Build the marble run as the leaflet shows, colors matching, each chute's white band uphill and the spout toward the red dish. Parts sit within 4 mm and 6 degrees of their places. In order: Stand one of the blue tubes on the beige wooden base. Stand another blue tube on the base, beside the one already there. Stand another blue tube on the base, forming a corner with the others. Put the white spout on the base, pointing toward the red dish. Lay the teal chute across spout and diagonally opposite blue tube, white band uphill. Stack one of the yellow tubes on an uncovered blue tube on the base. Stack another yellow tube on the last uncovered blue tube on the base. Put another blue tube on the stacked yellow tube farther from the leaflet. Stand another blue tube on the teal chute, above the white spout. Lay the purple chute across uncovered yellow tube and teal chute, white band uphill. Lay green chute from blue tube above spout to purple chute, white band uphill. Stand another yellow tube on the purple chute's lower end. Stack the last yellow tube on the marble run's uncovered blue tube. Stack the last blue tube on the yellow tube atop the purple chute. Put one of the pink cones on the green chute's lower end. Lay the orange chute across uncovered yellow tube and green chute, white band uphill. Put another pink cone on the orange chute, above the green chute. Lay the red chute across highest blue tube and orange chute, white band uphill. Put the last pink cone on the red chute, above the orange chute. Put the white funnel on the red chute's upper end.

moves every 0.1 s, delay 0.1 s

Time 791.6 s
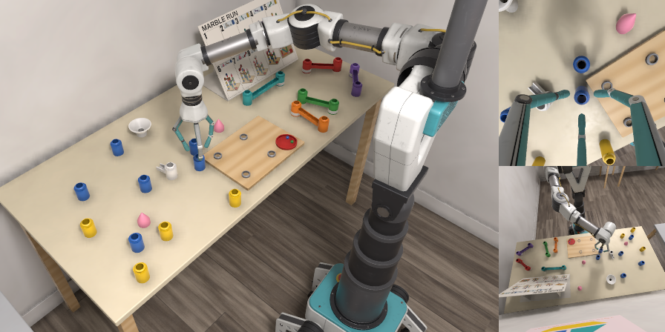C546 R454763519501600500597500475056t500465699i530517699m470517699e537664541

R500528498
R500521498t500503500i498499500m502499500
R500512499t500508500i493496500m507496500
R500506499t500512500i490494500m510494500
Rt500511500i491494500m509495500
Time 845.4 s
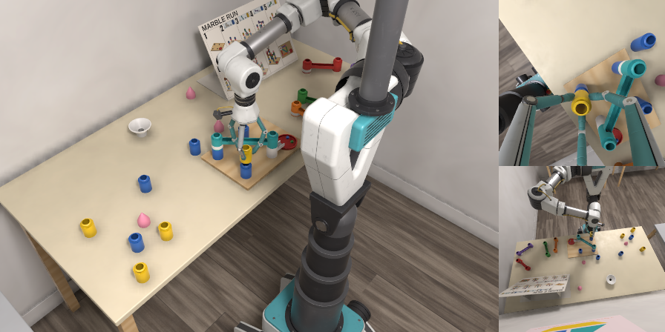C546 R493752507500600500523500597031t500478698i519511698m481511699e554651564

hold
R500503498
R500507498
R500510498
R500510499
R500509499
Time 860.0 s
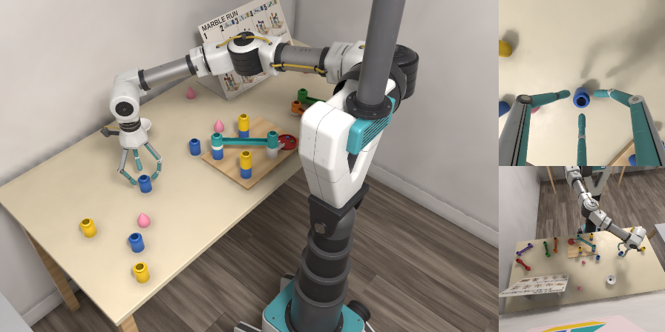C546 R413767494500600500560500580055t500466700i530517699m471517699e496671517

R500512499t500509500i493496500m507496501
R500507499t500513500i490494500m510494500
Rt500506500i490494500m505497500
Rt500504500i496497500m505497500
Rt500504499i497499499m504497499
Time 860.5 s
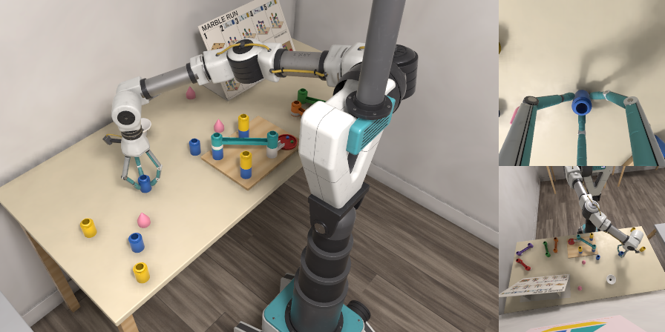C546 R412773494500600500560500580035t500477700i521512700m479512700e496675515

R501499498t500510497i491495496m511494496
Rt500513496i486492495m515491495
Rt500511497
R500492499t500512496i486492495m516490494
R500482499i485492495m517490494
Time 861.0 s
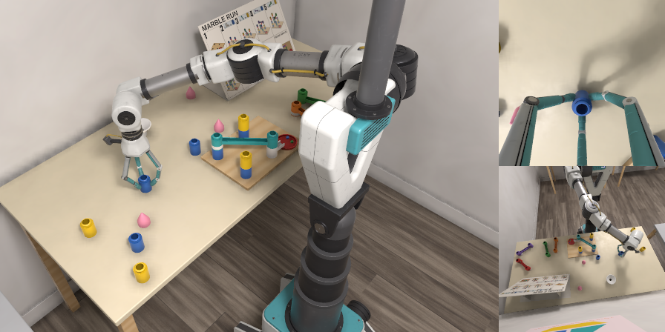C546 R413773494500600500560500580031t500480699i519511699m480512699e496675515

R509469500
R524461503i484491495m518489494
R541459506t500512497
R554463508m518488493
R561469508t500514496i482490493m521487492
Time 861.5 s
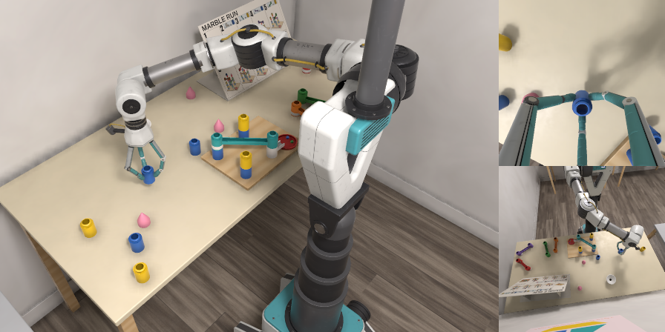C546 R418762495499600500560500580030t500480699i519511699m480512699e500667525

R564472508t500515495i481490493m522487492
R565474508
R566475508e544477539
R566475508
R566475508
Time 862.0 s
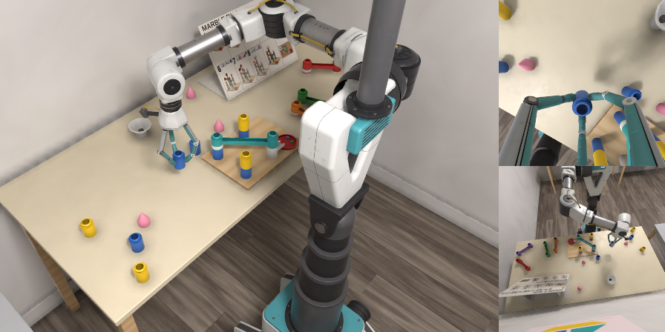C546 R444750499499600500560500580030t500480698i518511699m480512699e518656546

R566476508
R565476509
R565475509
R565476509
R562480508
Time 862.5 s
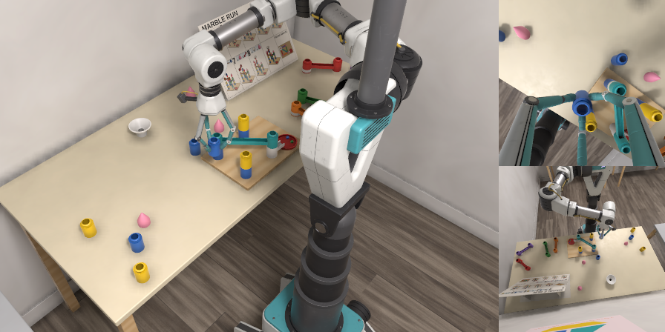C546 R472740504499600500560501580030t500480698i518511699m480512699e539648558

R556489506
R542500504
R524511502t500514496i480491493e521503506
R510515500
R502513498
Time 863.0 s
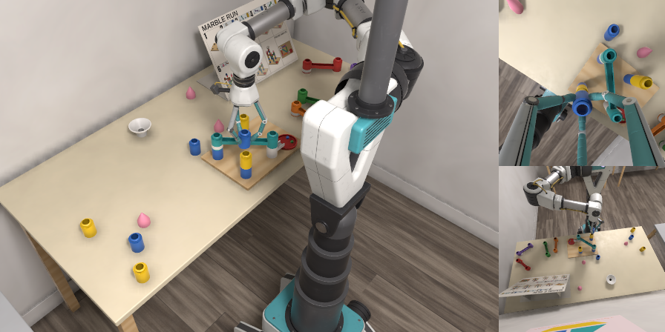C546 R493737507499600500560501580030t500480698i518511699m480512699e557646565

R500508498500500499500
hold
hold
hold
R499503498501500499500
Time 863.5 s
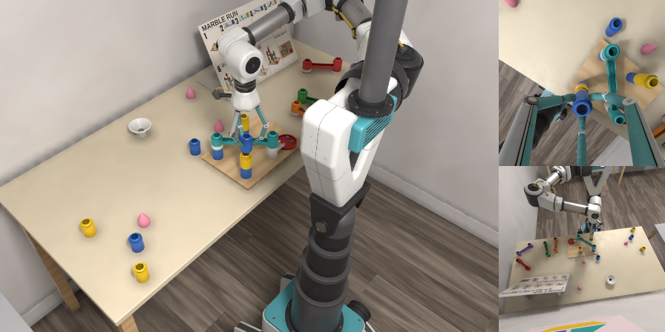C546 R493741507500600500560500580030t500480698i518511699m480512699e557647564

R499507497
R499510497
R500511498500500499500
R500510499
R500509499
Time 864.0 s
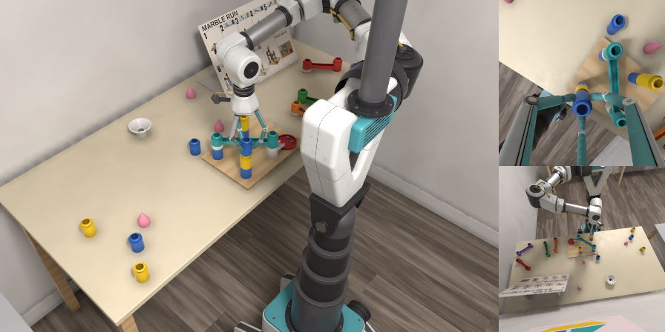C546 R493744506502600500560499580030t500480698i518511699m480512699e555649564

R499507499
R500506498
hold
hold
hold
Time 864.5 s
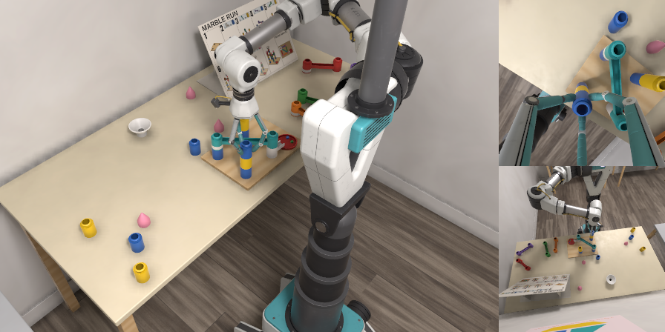C546 R493747507502600500560499580030t500480698i518511698m480512699e554651564

Rt500510497i485494495m517491494
R500498499t500503499i495498498m506497498
Rt500499500i501500500m499500500
R500497499t500499500i501500500m499500500
R500496498t500498500i501501500m499501500
R500492498t500498500i502501500m499501500
R500478498t500494500i505503500m496502500
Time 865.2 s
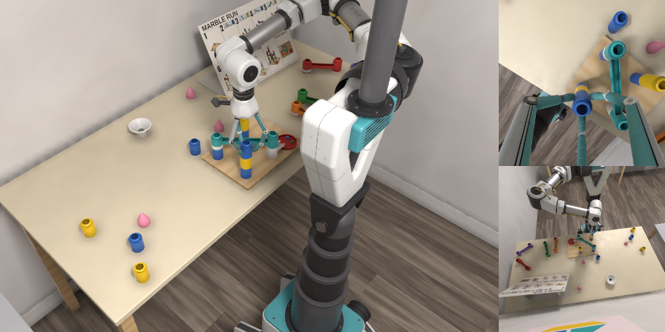C546 R493747507502600500560499580035t500478699i520512699m478513700e554650564

R497464501t500489501i508504501m492504500
R483461511500497500500i507504501m494503500
R468469522500494500500e496486498
R453483532500492500500t500498500i502501500m499500500e488493496
R446495537500491501500e483499495
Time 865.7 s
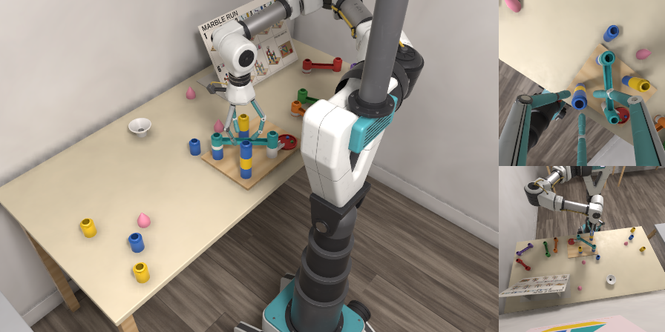C546 R489735510501600500558499582054t500467699i528517700m471517700e555645564

R443503538500491501500
R443508539500491501500
R444515538501491501500
R446522537501491502500
R451532533501492502500
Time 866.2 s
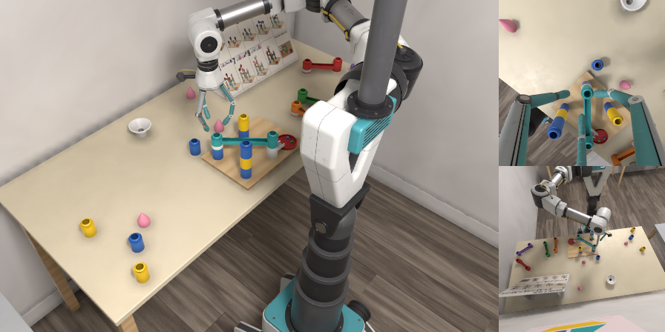C546 R465737526502600499547500588055t500466699i529517700m470517700e544647561

R459541528500493502500
R472545519
R483544511
R493534504501499501500
R498524500
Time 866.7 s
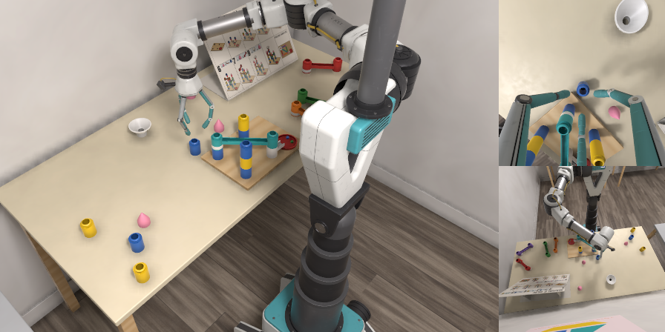C546 R450751537501600499539501592055t500466699i529517700m470517700e533658556

R500513499
hold
hold
hold
hold
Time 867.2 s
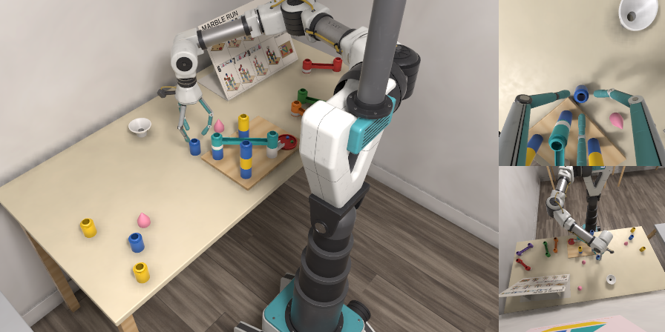C546 R449759538500600500538500592055t500466699i529517700m470517700e532662555

R500508499
R500517498501500500500
R500527498
R500531498
R500528499
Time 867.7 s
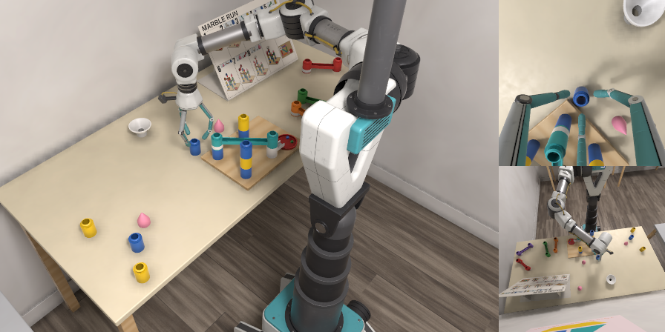C546 R449764537500600500538500592055t500466699i529517700m470517700e532664554

R501521499t500503500i498498500m503498500
R500512499t500508500i493496500m508496500
Rt500512500i490494500m511494500
R500502498t500502500i498499500m502499500
Rt500507498i491495497m509494497
